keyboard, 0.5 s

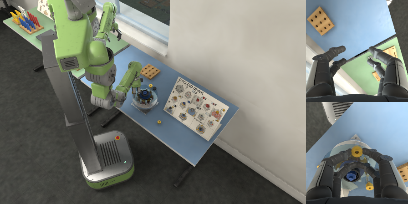R -80 1323 1156, 1 100 0, -23 0 97, 19, tips 17 -17 146, 18 18 146, -18 5 142, -18 -5 141. L -269 1112 1521, 1 100 0, -96 1 -28, 56, tips 19 36 146, 18 -36 146, -18 -36 146, -18 36 146. Base. Camera 1462, 3 78 63, 100 -4 0

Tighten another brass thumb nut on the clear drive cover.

R> s6 e18 x15
